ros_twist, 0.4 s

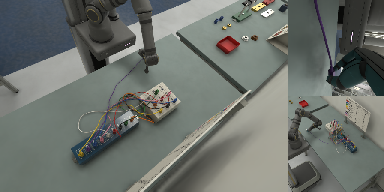R 311 171 29, -16 69 -71, -97 -23 0, 3, tips 13 29 104, 13 51 105, 6 38 52. Base. Camera 804 -329 747, -33 36 -87, 62 78 10

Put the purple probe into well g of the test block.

twist: {linear: {x: 0.019, y: -0.042, z: 0.121}, angular: {x: -0.23, y: -0.09, z: 0.15}}
gripper: {position: 0.000}
thumb: {thumb_x: 0.000, thumb_y: 0.000, thumb_z: 0.000}
index: {index_x: 0.000, index_y: -0.004, index_z: 0.000}
middle: {middle_x: 0.000, middle_y: 0.000, middle_z: 0.000}
cmd_vel: {linear: {x: 0.000, y: 0.000}, angular: {z: 0.000}}
